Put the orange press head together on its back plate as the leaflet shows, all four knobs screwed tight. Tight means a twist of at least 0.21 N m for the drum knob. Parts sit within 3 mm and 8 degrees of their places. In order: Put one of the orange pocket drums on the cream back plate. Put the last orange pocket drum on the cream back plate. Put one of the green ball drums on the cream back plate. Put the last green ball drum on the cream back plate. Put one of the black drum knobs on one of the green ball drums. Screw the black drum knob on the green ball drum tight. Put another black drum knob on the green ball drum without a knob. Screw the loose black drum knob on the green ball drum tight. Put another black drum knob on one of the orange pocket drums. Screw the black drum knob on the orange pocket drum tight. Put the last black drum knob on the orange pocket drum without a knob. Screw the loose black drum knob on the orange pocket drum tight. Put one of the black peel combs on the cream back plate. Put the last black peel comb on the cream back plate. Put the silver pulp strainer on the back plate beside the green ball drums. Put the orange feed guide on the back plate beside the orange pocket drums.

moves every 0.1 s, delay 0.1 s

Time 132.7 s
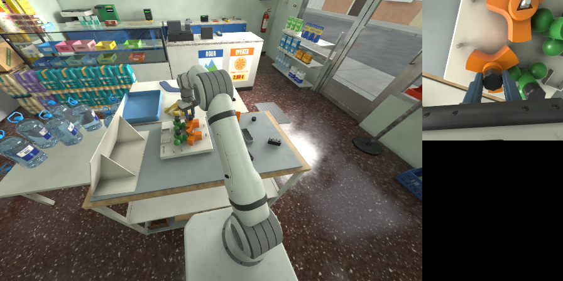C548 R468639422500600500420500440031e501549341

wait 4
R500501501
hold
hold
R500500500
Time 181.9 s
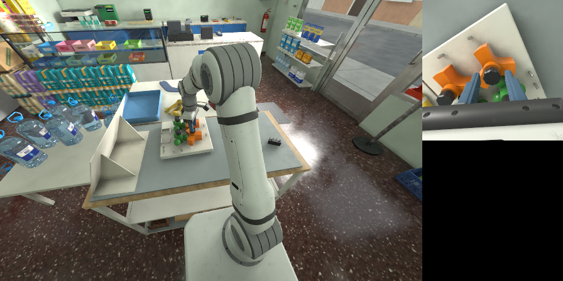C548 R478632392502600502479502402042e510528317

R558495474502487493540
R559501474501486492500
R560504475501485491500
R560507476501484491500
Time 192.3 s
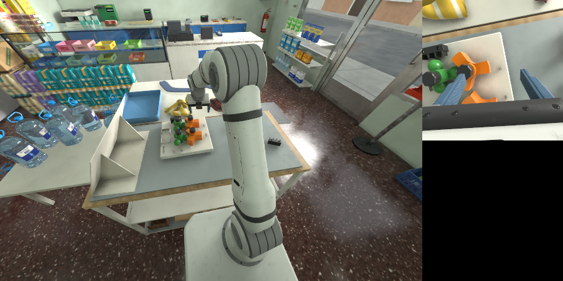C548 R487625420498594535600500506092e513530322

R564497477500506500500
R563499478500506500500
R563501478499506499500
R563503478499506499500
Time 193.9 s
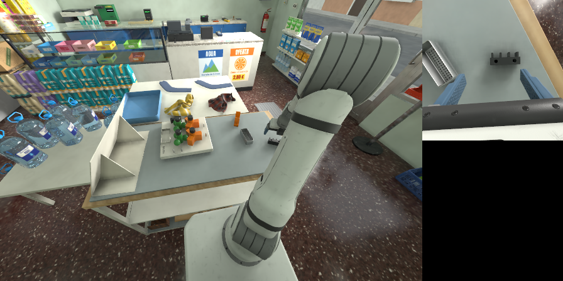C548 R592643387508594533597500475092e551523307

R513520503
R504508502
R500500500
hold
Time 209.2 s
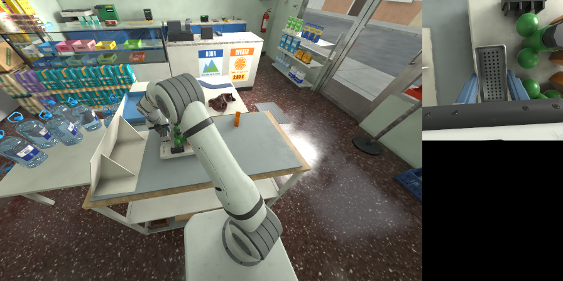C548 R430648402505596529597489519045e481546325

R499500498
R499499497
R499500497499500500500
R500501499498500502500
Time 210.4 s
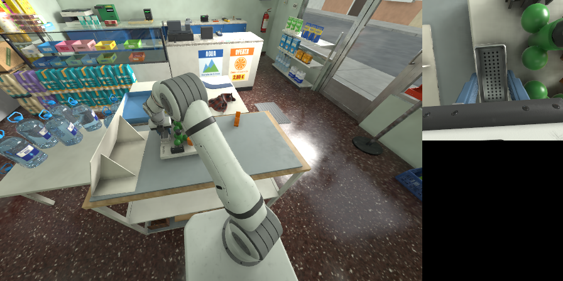C548 R430652401496597523598499519045e483546327

hold
R500501500
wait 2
R501500500500500500514
R501500500500500500511
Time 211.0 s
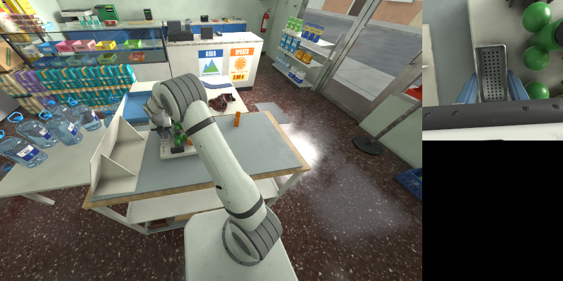C548 R430653401496597523598499520045e483547327

hold
hold
hold
hold
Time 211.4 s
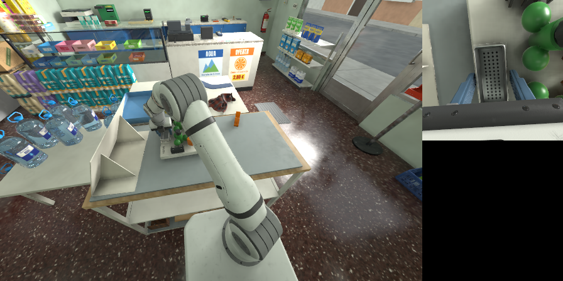C548 R431653401496597523598499520056e483547327

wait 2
R500483500500501500500
R504466501499503500539
R517456506499508502500
R533458512498515503500
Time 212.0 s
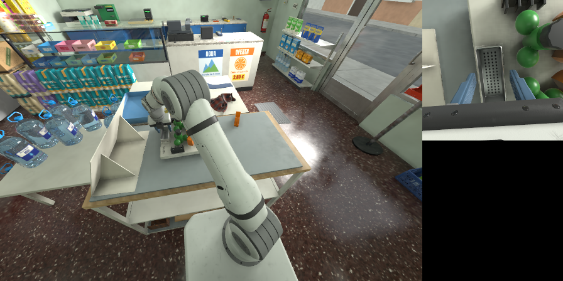C548 R432644402496597522599500516056e485544326

R546466518497520504500
R554477521496524504500
R558486523496527504500
R559491523496529504500
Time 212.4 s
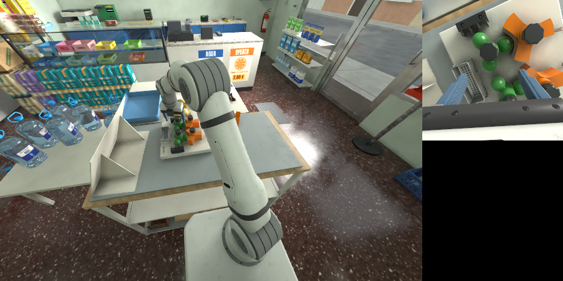C548 R452632410497598519599506485090e496537325

R560494523496531504500
R560497523495532504500
R561500524495533504500
R560502524496534503500
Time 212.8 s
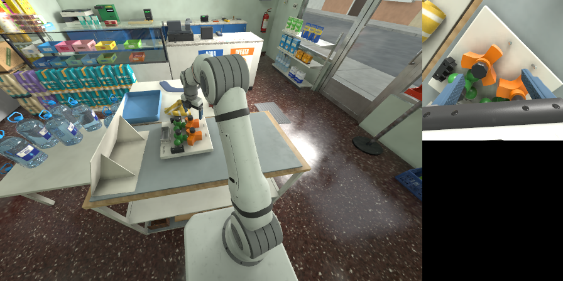C548 R478630419498599513581509443095e507536329

R560503523496534502500
R560505523496534502500
R560507523496533502500
R560508523496532501500
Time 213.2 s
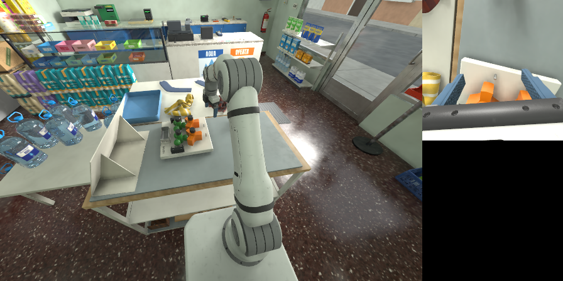C548 R503631429499600508543508410095e518540337

R560508523497530500500
R559510523497528500500
R559513523497525500500
R557515522498522500500
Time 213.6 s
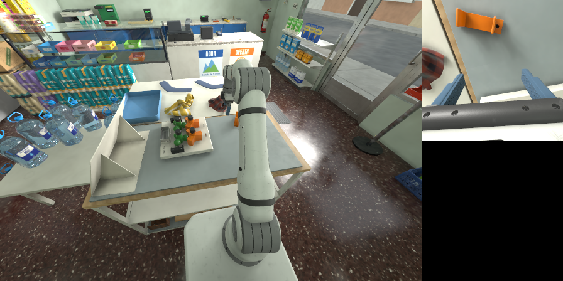C548 R529635439500600503501503400095e528549346

R547517519499517500500
R534517513499512499500
R518511507500506499500
hold
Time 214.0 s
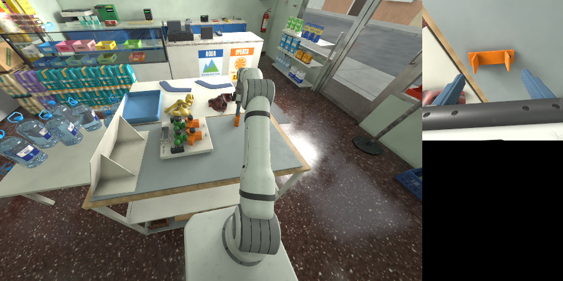C548 R547642445500600500478500402095e538561355

hold
R499500499500500500500
R500503500
R500511499
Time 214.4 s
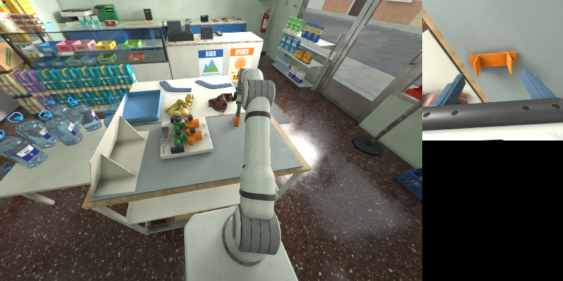C548 R547643446500600501477501403095e539562355

R501520498
R501524498
R501523499
R500521500
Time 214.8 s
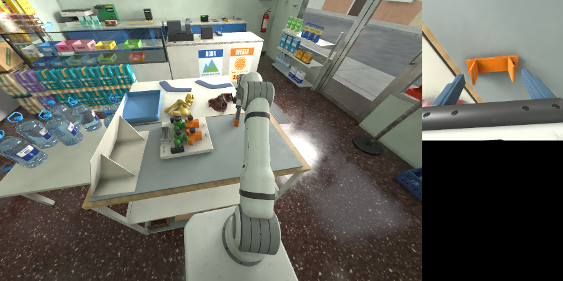C548 R547651445500600500477500403095e539564356

R500519500
R500511500
R500503499
hold
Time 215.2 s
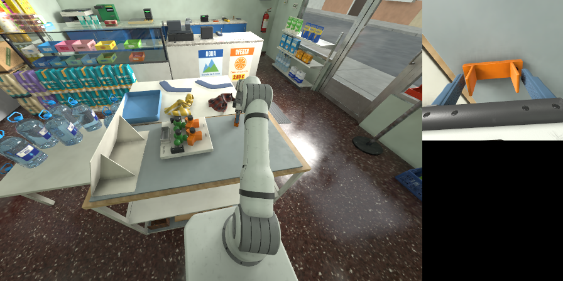C548 R548657445500600500477501403095e539566358

R500500500
R500500500500500500466
hold
R500499500
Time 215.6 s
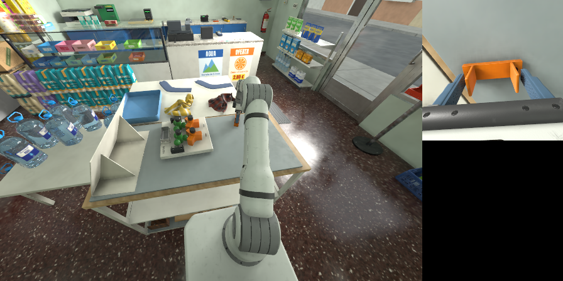C548 R548657445500600500477501403089e539566358

hold
hold
hold
R500497499
R497483498500499500500
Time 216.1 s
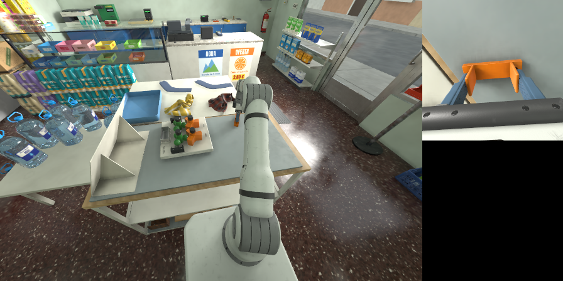C548 R548657445500600501477501403076e539566358

R493468496500497500500
R480460488500495500500
R467463480500493500500
R457470475500491500500
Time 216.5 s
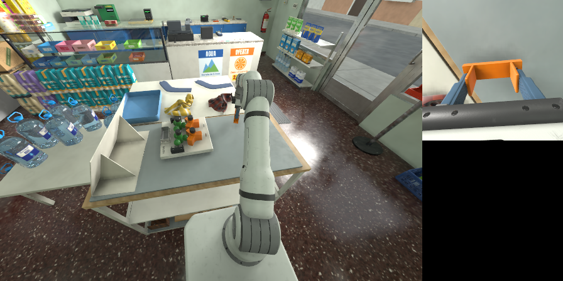C548 R544647443500600501481501402076e537560354

R453477472499489500500
R451485471499489500500
R450490471500489500500
R450494470500488501500
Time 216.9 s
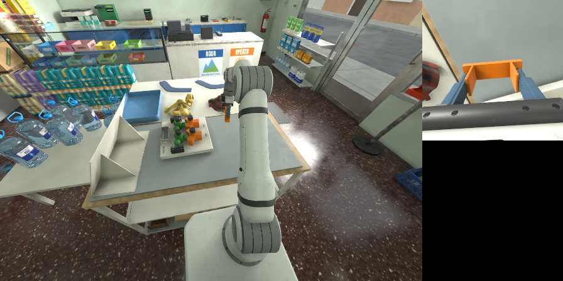C548 R524636432501600501496501400076e527546344

R450497470500489501500
R450501470499490500500
R451505471499491500500
R461511477500493501500
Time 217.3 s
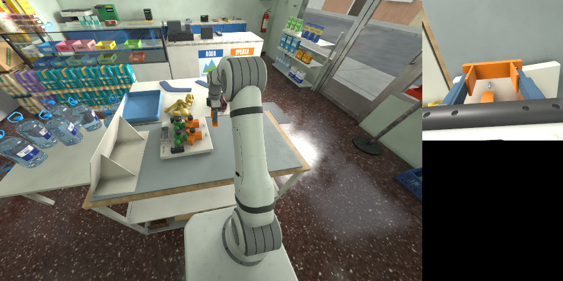C548 R503635420500600501512501401076e518539335

R474514484500496501500
R487510492
R495504497
R500500500500500500500
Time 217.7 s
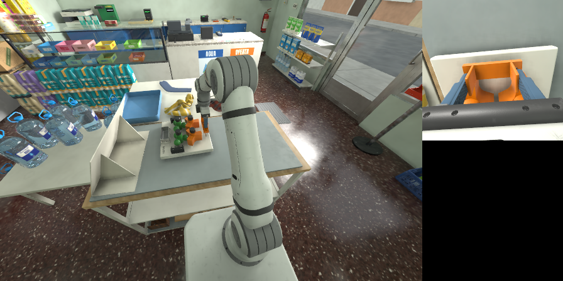C548 R491640412500600501519501402076e513538333

hold
R501500500
R501502499
R501504500
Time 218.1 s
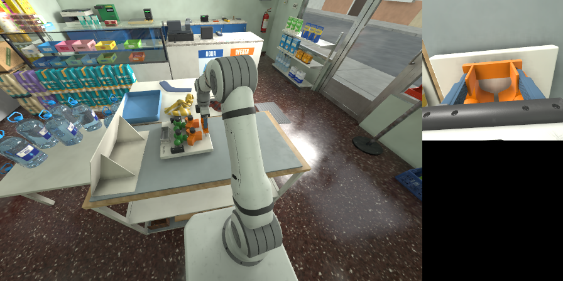C548 R490640412500600501519501402076e513538333

R502505500500500499500
R501505500
R500505500
R500505500
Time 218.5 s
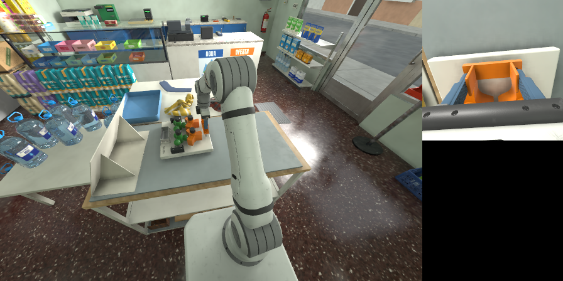C548 R491642412501600501519500402076e513538333

R500506500
R500506500
R500505500
R500505500
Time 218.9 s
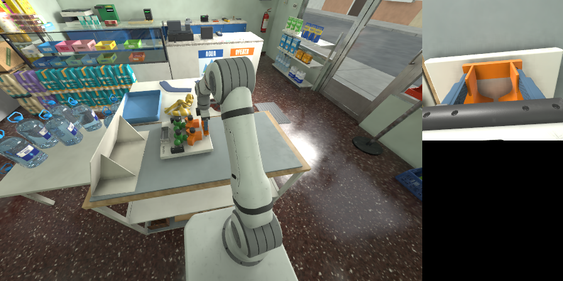C548 R491645412501600501519500402076e512539335

R500506500
R500506500
R500506500
R500505500
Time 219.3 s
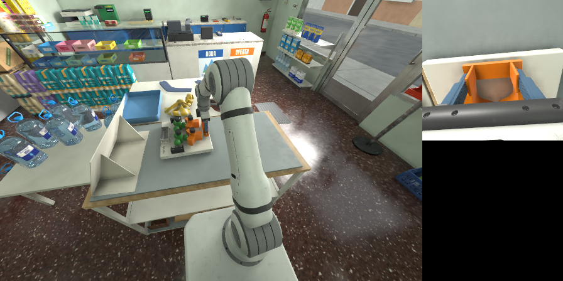C548 R491647412501600501519500402076e512540335

R500505500
hold
hold
R500501500500500500514
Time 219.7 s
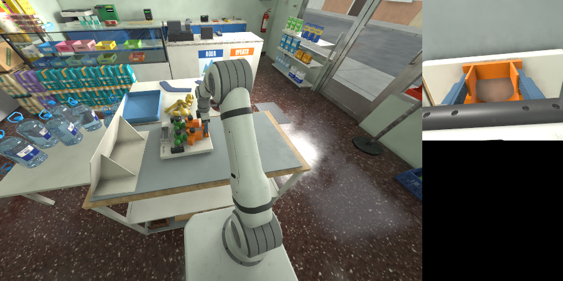C548 R491649412501600501519500402076e512541336

R500501500500500500510
hold
hold
hold
